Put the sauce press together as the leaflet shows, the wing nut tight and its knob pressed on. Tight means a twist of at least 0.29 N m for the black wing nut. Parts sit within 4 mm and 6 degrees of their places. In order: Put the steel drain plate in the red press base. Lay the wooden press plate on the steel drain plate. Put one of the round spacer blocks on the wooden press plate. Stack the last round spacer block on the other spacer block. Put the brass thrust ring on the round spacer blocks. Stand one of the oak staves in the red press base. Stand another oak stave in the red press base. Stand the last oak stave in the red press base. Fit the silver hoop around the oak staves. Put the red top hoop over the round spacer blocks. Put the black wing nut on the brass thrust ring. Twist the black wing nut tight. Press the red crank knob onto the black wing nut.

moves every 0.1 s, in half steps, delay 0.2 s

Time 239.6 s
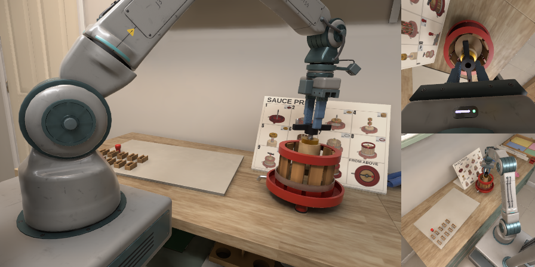C514 R577532410500600500503500400034e501446375

R500496500500564500500
R499492497
R499490497
hold
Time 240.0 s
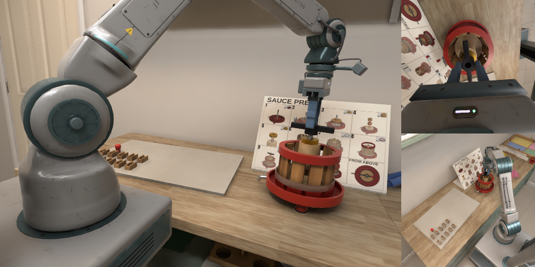C514 R577533410500600500439500421034e499446379

R499490497500500500500
hold
R499490497500500500515
R499484497500500500508
R501480498
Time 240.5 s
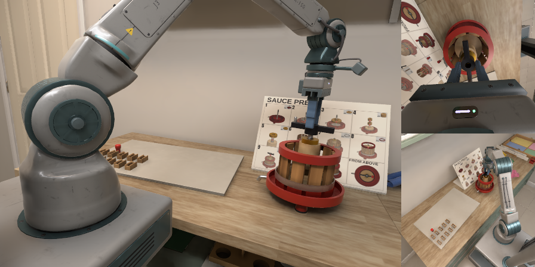C514 R577532410500600500438500421034e499446379

R507486504
R513492513500498500460
R522496529500484500460
R532502542500470500487
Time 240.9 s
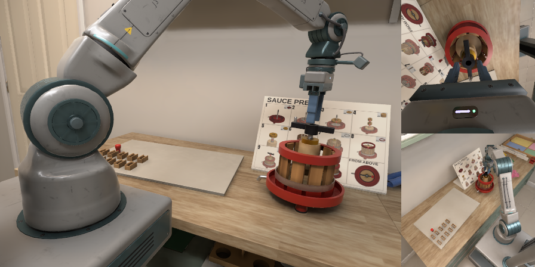C514 R577529411500600500438500421028e498446379

R535514535500464500500
R532524513500462500500
R529526463500462500500
R523522419500462500500
